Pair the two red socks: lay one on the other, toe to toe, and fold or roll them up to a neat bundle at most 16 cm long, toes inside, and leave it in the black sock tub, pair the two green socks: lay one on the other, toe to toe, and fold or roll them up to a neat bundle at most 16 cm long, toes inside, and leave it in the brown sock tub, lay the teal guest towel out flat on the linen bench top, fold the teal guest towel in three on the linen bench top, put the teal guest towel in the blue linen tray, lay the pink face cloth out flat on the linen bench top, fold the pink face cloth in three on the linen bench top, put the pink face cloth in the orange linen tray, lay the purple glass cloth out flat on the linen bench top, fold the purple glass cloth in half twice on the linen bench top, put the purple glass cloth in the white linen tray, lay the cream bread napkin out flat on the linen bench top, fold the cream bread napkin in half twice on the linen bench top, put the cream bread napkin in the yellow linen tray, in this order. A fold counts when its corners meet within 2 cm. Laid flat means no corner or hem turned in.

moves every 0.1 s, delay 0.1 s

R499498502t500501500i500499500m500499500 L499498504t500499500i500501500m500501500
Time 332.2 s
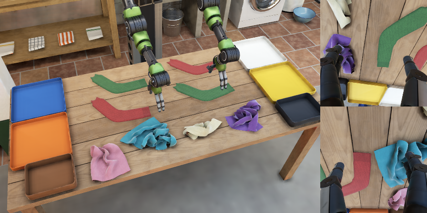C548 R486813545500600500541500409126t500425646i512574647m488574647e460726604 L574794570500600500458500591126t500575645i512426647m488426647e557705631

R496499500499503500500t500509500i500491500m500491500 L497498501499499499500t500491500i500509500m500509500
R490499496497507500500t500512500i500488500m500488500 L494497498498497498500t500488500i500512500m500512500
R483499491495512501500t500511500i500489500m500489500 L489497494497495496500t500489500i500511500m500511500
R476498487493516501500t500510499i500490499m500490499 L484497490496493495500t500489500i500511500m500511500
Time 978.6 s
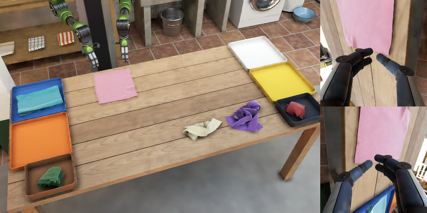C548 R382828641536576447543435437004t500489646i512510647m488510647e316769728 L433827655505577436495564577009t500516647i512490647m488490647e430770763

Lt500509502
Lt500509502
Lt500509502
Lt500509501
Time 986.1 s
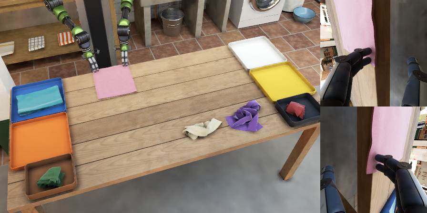C548 R378847651543561434533421449087t500407635i512511647m488511647e305766737 L429847667504562421497579562076t500581643i512488647m488488647e431766779

Lt500471506
Lt500471502
Lt500471500
Lt500471497
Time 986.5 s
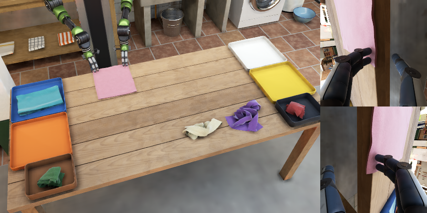C548 R378847651543561434533421449087t500407635i512511647m488511647e305766737 L429847667504562421497579562041t500546652i512488647m488488647e431766779

Lt500475495
Lt500481494
hold
hold
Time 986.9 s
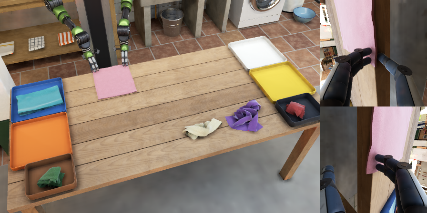C548 R378847651543561434533421449087t500407635i512511647m488511647e305766737 L429847667504562421497579562008t500514648i512488647m488488647e431766779

Lt500496498
Rt500508505 Lt500496498
Rt500517509 Lt500495498
Rt500514507 L500500501
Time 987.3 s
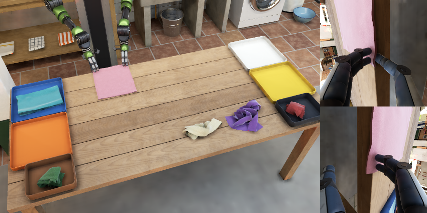C548 R378847651543561434533421449084t500411638i512511647m488511647e305766737 L429847667504562421497579562004t500509645i512487648m488488647e431766780

Rt500526510 Lt500496499
Rt500528509 Lt500498500
Rt500528507 Lt500499501
Rt500529503 Lt500501501
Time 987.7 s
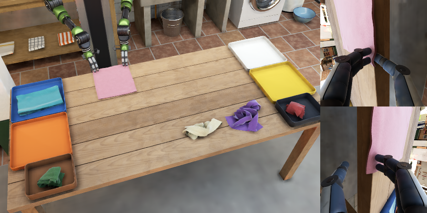C548 R378847651543561434533421449054t500440650i512511647m488511647e305766737 L429847667504562422497579562002t500507645i512487648m488488647e431766780

Rt500529501 Lt500502501
Rt500529498 Lt500504501
Rt500527495 Lt500505500
Rt500519495 Lt500503500
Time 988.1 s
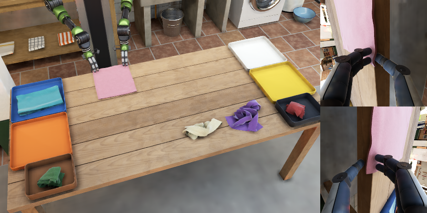C548 R378847651543561434533421449019t500475651i512511647m488511647e305766737 L429847667504562421497579562004t500510646i512488647m488489647e431766780

Rt500512496 Lt500499499
hold
hold
Lt500498500
Rt500508499i500494500m500494500 Lt500495500i500507499m500506499
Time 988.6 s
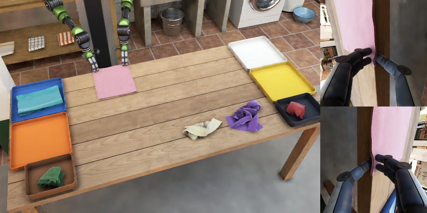C548 R378847651543561434533421449005t500489647i512511647m488511647e305766737 L429847667504562421497579562004t500510645i512488647m488489647e431766780

hold
R500500501t500504498i500493499 L500500502t500499500m500506499
R500500501t500507497i500495498m500495498 L499500502t500500499i500502498m500507499
R500499502t500511496i500493497m500492497 L499500503m500507499
R499499503t500513495i500492497m500491496 L499500504t500499500i500504499m500503499
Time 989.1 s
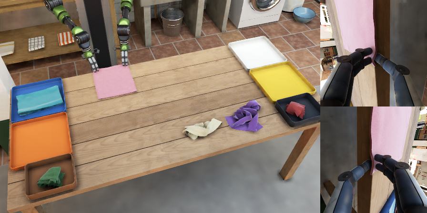C548 R378847651543561433533421449003t500490647i512509648m488511648e305766737 L429847667504562421497579561001t500509646i512489648m488491648e431766780

R499499503t500513495i500491497m500490496 L499499504t500495498i500506498m500505497
R499499503t500513494i500491496m500489496 L499499504t500492497i500508498m500507496
R499499503 Lt500492496i500508497m500508496
R499499502
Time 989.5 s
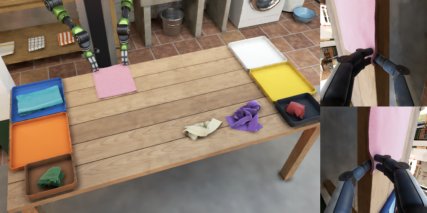C548 R378846652543561433533421449001t500492647i512509648m488511648e305766738 L429846668504562421497579562000t500508645i512491647m488492647e432766781

L500500501
hold
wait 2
R500494499 L500493500
R500487497 L501485498
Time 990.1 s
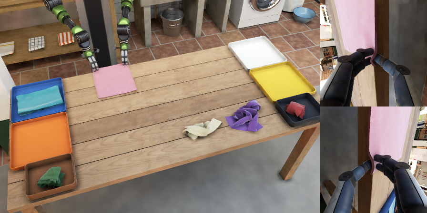C548 R378846652543561434533421449001t500492647i512509647m488511648e304766738 L429846669504562422497579562000t500507645i512492647m488493647e432765781

R500478493 L502475494
R502471488 L503469489
R504468482 L504467482
R507469477 L506468477
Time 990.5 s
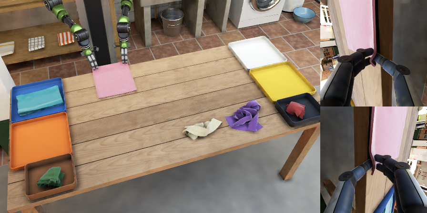C548 R378840650543561434533421449001t500492647i512509647m488511648e304766739 L429840667504562422497578562000t500507645i512492647m488493647e431765782

R508470474 L508469473
R509471472 L509471471
R509471471501500500500 L509471471
R509472471501500501500 L509471470501500500500
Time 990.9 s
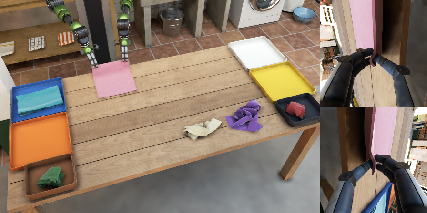C548 R380831643543561434533421449001t500492647i512509647m488511648e309767736 L432830659504562422497578562000t500507645i512492647m488493647e430767777

R509472471501500501500 L509472470
R509473470501500501500 L509473469502500500500
R509475469501500501500 L509475468
R510476467502500501500 L509477467502500500500
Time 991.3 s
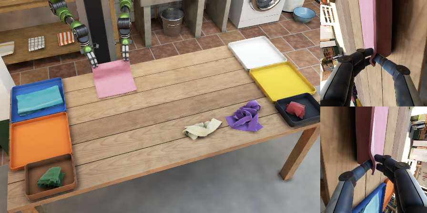C548 R383822633543562435534422448001t500492647i512509647m488511648e315769730 L435821650504563422497578563000t500507645i512492647m488493647e429769768

R510478466 L510479466
R510480465502500501500 L510481465502500500500
R510483464 L510483464502500500500
R511484464502501502500 L510484464502500500500
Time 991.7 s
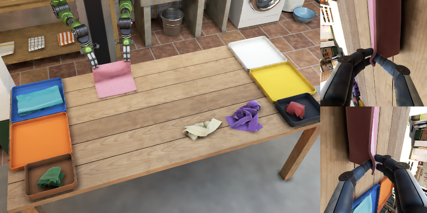C548 R387815622542564436535423446001t500492647i512509647m488511648e322770721 L438815639504565424497576565000t500507645i512492647m488493647e429770756

R511487463 L511487463502500500500
R511490462502500502500 L511490463502500500500
R511496462 L511496462502500500500
R512501463502500501500 L511501462503500500500
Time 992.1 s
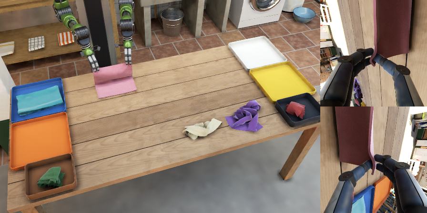C548 R391811610541566437536425444001t500492647i512509647m488511648e329770709 L442811626504566425497575566000t500507645i512492647m488493647e431770742

R512508464502500501500 L512507462
R512512464502500501500 L512512464502500500500
R511517466502500501500 L511517466502500500500
R509520468502500501500 L510520469502500500500
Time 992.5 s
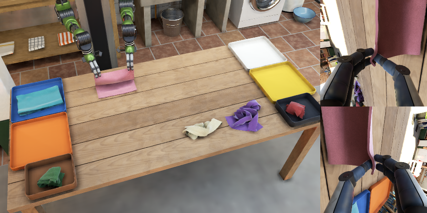C548 R395813598540568439537427443001t500492647i512509647m488511648e336768697 L446813614504568427497573568000t500507645i512492647m488493647e433768728

R507523473 L508523474502500500500
R506524478501500501500 L507524479502500500500
R504521485501500501500 L505521485
R503517490 L503517490
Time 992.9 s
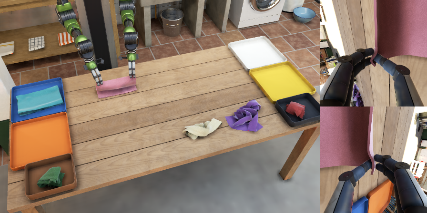C548 R398820588539570440538428441001t500492647i512509647m488511648e341765687 L449820604503570429497571570000t500507645i512492647m488493647e435764718

R501510495
L501505499
R500501500
hold
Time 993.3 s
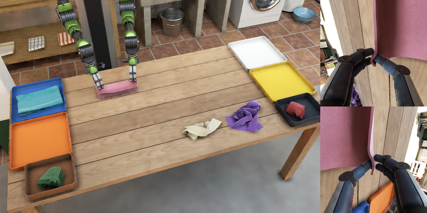C548 R398825585539570441538429441001t500492647i512509647m488511648e342763684 L450824602503571429497571571000t500507645i512492647m488493647e435763714

hold
hold
R501500498 L500500498
R502500495 L501500495
R502501492 L502501492
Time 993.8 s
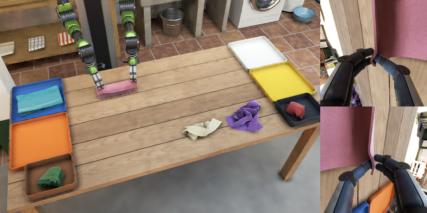C548 R399825585539570440538429441001t500492647i512509647m488511648e343763684 L450825602504571429497571571000t500507645i512492647m488493647e435763714

R503501489 L503501489
R503501487 L504502488
R504501487 L504501487
R503501490 L503501490
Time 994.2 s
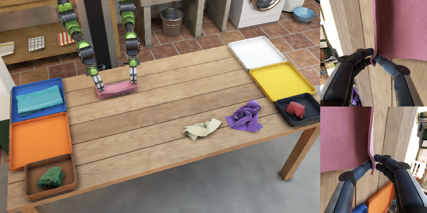C548 R400826582539570440538429441001t500492647i512509647m488511648e344761680 L451825598504571429497571571000t500507645i512492647m488493647e436761710

R502500492 L502500492
R501500496 L501500496
hold
hold
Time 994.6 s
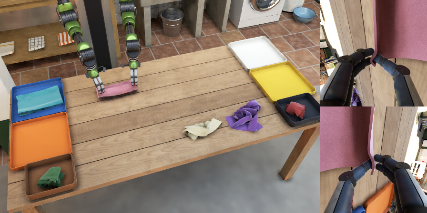C548 R401826579539570441538429441001t500492647i512509647m488511648e346759677 L452826595504571429497571571000t500507645i512492647m488493647e437759707

hold
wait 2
R499503501 L499503502
R499507502 L499507503
R499512504 L499512506
